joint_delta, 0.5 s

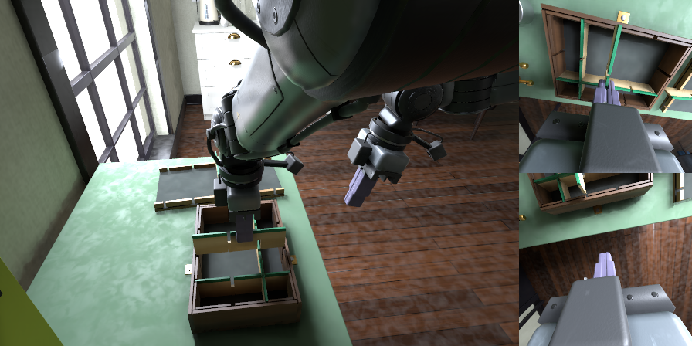R joints -8 22 -65 102 -18 -64 -6, 125 29 148, 0 26 -97, 100 0 0, 0. L joints -48 -9 4 108 7 -59 75, 101 238 109, 0 0 -100, 100 0 0, 4. Torso joints 693. Camera -300 254 518, 82 -9 -57, -11 -99 0

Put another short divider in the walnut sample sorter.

L506500498489503505499496
